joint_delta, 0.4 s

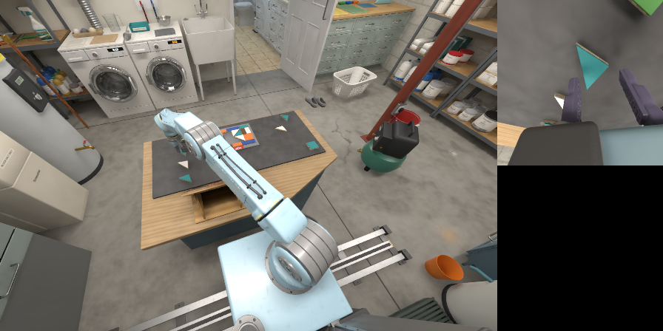R joints -24 74 2 41 -21 71 -31, 720 299 52, 6 4 -100, 59 -81 0, 45. Torso joints 595. Base. Camera 10 161 744, 57 -19 -80, -32 -95 0

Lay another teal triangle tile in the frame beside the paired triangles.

R499516500481497506495500 B500500500
